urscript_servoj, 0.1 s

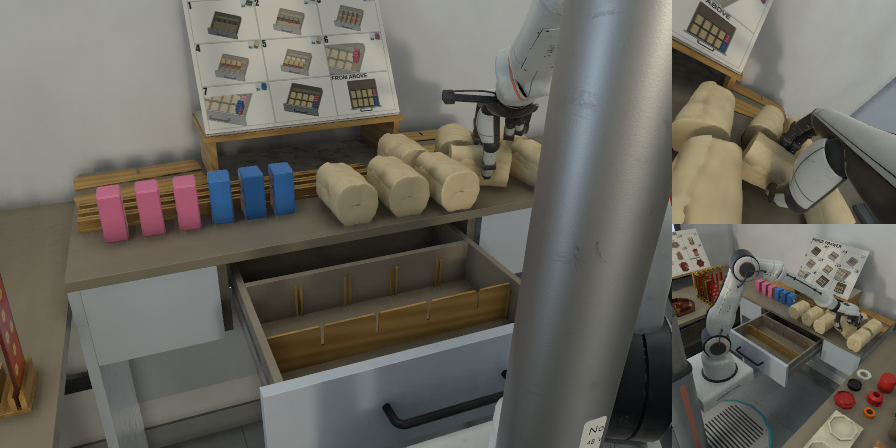R joints 28 16 105 -7 7 3, 695 -315 189, 24 -13 -96, 85 -46 27, 57, tips 22 25 176, 34 104 178, 9 103 178, -14 58 86, -30 58 77. Torso joints 390. Base. Camera -231 335 583, 85 -30 -44, -34 -94 -1
servoj([0.4867, 0.2860, 1.8286, -0.1183, 0.1209, 0.0584])
rq_move(148)
set_thumb([0.022, 0.025, 0.176])
set_index([0.034, 0.104, 0.178])
set_middle([0.009, 0.103, 0.178])
set_ring([-0.014, 0.058, 0.086])
set_little([-0.030, 0.058, 0.077])
set_torso([0.390])
set_base([0.000, 0.000, 0.0000])

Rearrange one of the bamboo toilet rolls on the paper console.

servoj([0.4843, 0.2744, 1.8289, -0.1352, 0.1348, 0.0687])
rq_move(177)
set_thumb([0.022, 0.030, 0.176])
set_index([0.034, 0.100, 0.178])
set_middle([0.009, 0.100, 0.177])
set_ring([-0.014, 0.059, 0.083])
set_little([-0.030, 0.058, 0.075])
